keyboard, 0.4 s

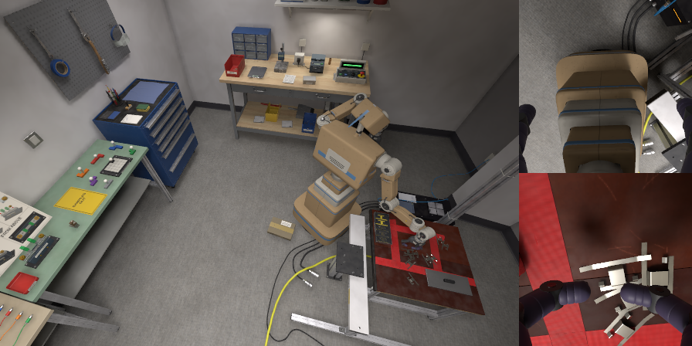R 975 1624 593, 0 100 1, 91 1 -41, 24, tips 0 -21 130, 0 20 131. L 815 1335 1281, 0 100 0, 61 0 -79, 126, tips 0 75 146, 0 -74 147. Base. Camera 1673, -3 78 62, 100 4 0

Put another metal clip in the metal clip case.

R> d9 r1 s12 q12
